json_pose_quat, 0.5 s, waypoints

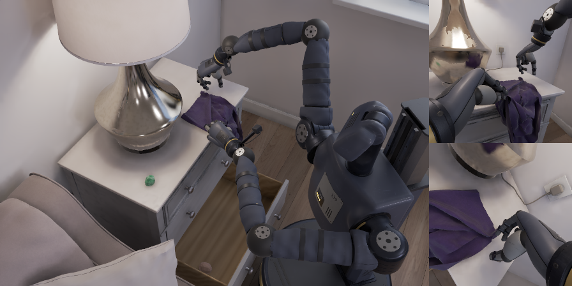R 316 -650 802, -15 -9 -98, 95 -30 -12, 33, tips 13 4 125, 21 57 125, 5 47 110, -10 40 66, -21 39 59. L 334 -433 796, -24 -76 -61, -66 58 -47, 0, tips 13 -42 126, 25 -47 125, 6 -52 128, -12 -74 122, -22 -42 51. Camera 692 661 2007, -19 -63 -75, -96 28 1
{"right": {"position": [0.316, -0.650, 0.802], "rotation": [0.010, -0.801, -0.593, 0.086], "gripper": 0.033, "thumb": [0.013, 0.004, 0.125], "index": [0.021, 0.057, 0.125], "middle": [0.005, 0.047, 0.110], "ring": [-0.010, 0.040, 0.066], "little": [-0.021, 0.039, 0.059]}, "left": {"position": [0.334, -0.433, 0.796], "rotation": [0.259, 0.280, -0.851, 0.360], "gripper": 0.000, "thumb": [0.013, -0.042, 0.126], "index": [0.025, -0.047, 0.125], "middle": [0.006, -0.052, 0.128], "ring": [-0.012, -0.074, 0.122], "little": [-0.022, -0.042, 0.051]}}

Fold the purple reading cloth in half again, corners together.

{"right": {"position": [0.320, -0.651, 0.800], "rotation": [0.000, -0.743, -0.664, 0.078], "gripper": 0.035, "thumb": [0.013, 0.003, 0.125], "middle": [0.004, 0.051, 0.118], "ring": [-0.010, 0.041, 0.066]}, "left": {"position": [0.333, -0.433, 0.797], "thumb": [0.020, -0.080, 0.106], "index": [0.018, -0.031, 0.116], "middle": [0.004, -0.030, 0.114], "ring": [-0.013, -0.073, 0.121], "little": [-0.021, -0.041, 0.051]}}
